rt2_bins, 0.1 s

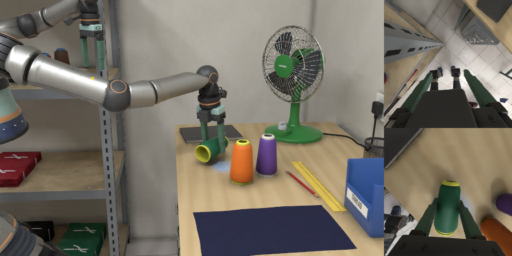R 537 -524 43, 11 -5 -99, 7 -100 5, 47. L 431 -64 268, 0 0 -100, 0 -100 0, 80. Camera -412 -1284 495, 71 64 -30, 67 -74 0

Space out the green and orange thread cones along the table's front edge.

0 128 128 130 129 119 128 112 128 128 128 128 128 128 0
